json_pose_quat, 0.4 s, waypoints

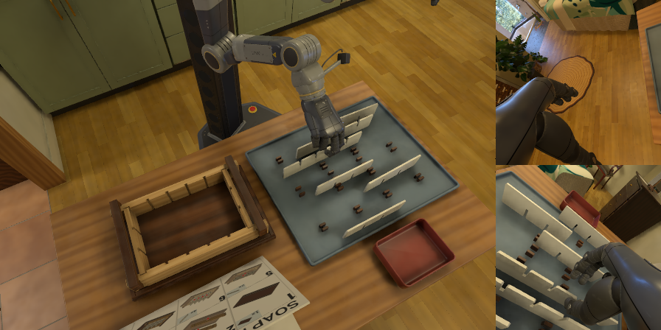R 485 -288 82, 7 -4 -100, 87 -49 8, 27, tips 15 26 124, 24 68 125, 6 67 125, -10 40 66, -22 39 60. L 493 113 266, 0 0 -100, -100 0 0, 96, tips 15 12 123, 21 -106 124, 4 -106 125, -13 -107 122, -28 -104 102. Base. Camera 603 -761 759, -32 40 -86, 83 55 -5
{"right": {"position": [0.485, -0.288, 0.082], "rotation": [0.034, 0.862, 0.505, 0.019], "gripper": 0.027, "thumb": [0.015, 0.026, 0.124], "index": [0.024, 0.068, 0.125], "middle": [0.006, 0.067, 0.125], "ring": [-0.010, 0.040, 0.066], "little": [-0.022, 0.039, 0.060]}, "left": {"position": [0.493, 0.113, 0.266], "rotation": [0.000, 0.707, -0.707, -0.001], "gripper": 0.096, "thumb": [0.015, 0.012, 0.123], "index": [0.021, -0.106, 0.124], "middle": [0.004, -0.106, 0.125], "ring": [-0.013, -0.107, 0.122], "little": [-0.028, -0.104, 0.102]}, "base": [0.000, 0.000, 0.000]}

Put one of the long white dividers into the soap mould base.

{"right": {"position": [0.485, -0.288, 0.078], "rotation": [0.034, 0.862, 0.506, 0.021], "gripper": 0.021, "thumb": [0.015, 0.029, 0.124], "index": [0.024, 0.064, 0.125], "middle": [0.006, 0.063, 0.125]}, "left": {"position": [0.493, 0.114, 0.266]}}
